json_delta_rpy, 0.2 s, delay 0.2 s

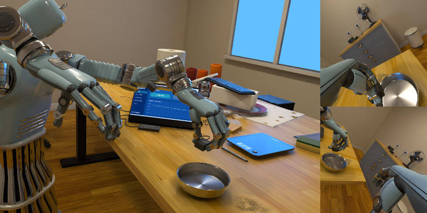R 570 -362 222, 0 0 -100, 100 0 0, 108, tips 16 23 126, 25 155 127, 7 155 127, -11 156 122, -28 156 103. L 789 -100 126, -1 2 -100, -91 42 2, 33, tips 16 -64 127, 25 -114 128, 7 -114 128, -11 -107 122, -28 -109 106. Camera 863 -849 437, -26 92 -28, 95 29 8

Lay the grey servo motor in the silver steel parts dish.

{"right": {"position": {"x": 0.1, "y": 0.1, "z": 0.0}}, "left": {"position": {"x": 0.2, "y": -8.0, "z": -6.6}, "rotation": {"roll": -0.4, "pitch": 0.2, "yaw": -0.2}, "grip": 0.16}}
